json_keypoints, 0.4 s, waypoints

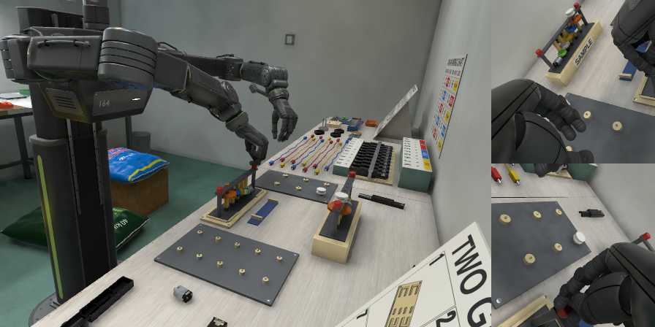R 502 102 89, 0 0 -100, 93 38 0, 0, tips 13 51 98, 20 37 103, 5 31 96, -8 36 47, -18 35 43. L 517 242 139, -7 -12 -99, -84 54 0, 18, tips 13 -24 104, 20 -55 106, 5 -55 105, -8 -34 55, -18 -33 50. Base. Camera 829 -677 377, -39 86 -33, 90 43 6
{"right": {"points": [502.0, 102.1, 208.6, 492.8, 98.2, 88.6, 511.3, 105.8, 88.6], "thumb": [13.0, 50.7, 97.7], "index": [20.5, 37.3, 103.1], "middle": [4.8, 30.7, 96.4], "ring": [-8.2, 35.8, 47.4], "little": [-18.3, 35.1, 42.8]}, "left": {"points": [525.5, 256.2, 257.5, 500.6, 252.6, 138.6, 532.5, 232.0, 138.6], "thumb": [12.5, -24.2, 104.4], "index": [19.8, -54.7, 105.6], "middle": [5.4, -54.8, 105.4], "ring": [-8.2, -34.0, 55.4], "little": [-17.9, -32.9, 49.8]}, "base": [0.0, 0.0, 0.000]}

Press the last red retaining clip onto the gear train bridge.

{"right": {"points": [501.6, 100.3, 211.3, 492.1, 96.3, 91.3, 510.6, 103.8, 91.3], "thumb": [15.3, 54.4, 95.4], "index": [17.5, 32.3, 100.7], "middle": [3.9, 33.1, 100.2], "ring": [-8.3, 35.6, 47.6], "little": [-17.9, 34.6, 43.2]}, "left": {"points": [526.4, 256.0, 257.5, 501.4, 252.6, 138.7, 533.3, 232.0, 138.6], "thumb": [12.6, -24.3, 104.4], "index": [19.8, -54.9, 105.7], "middle": [5.4, -54.6, 105.5], "ring": [-8.2, -34.1, 55.1], "little": [-17.9, -33.0, 50.1]}}
